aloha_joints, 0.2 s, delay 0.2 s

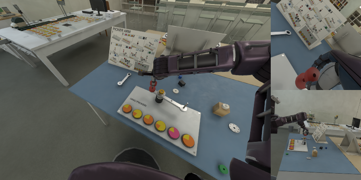R joints 113 25 -116 115 63 -68 98, 501 -19 138, 0 0 -100, 100 0 0, 31, tips 13 16 105, 20 59 105, 5 60 105, -8 35 47, -18 35 43. Torso joints 636. Base. Camera 127 13 512, 62 12 -78, 19 -98 0
[1.975, 0.432, -2.029, 2.002, 1.102, -1.183, 1.716, 0.39, 0.013, 0.016, 0.105, 0.020, 0.059, 0.105, 0.005, 0.060, 0.105, -0.008, 0.035, 0.047, -0.018, 0.035, 0.043, 0.636, 0.000, 0.000, 0.000]

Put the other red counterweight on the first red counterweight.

[1.954, 0.430, -2.037, 1.995, 1.079, -1.176, 1.723, 0.20, 0.013, 0.035, 0.100, 0.019, 0.051, 0.103, 0.005, 0.050, 0.102, -0.008, 0.036, 0.047, -0.018, 0.035, 0.043, 0.636, 0.000, 0.000, 0.000]
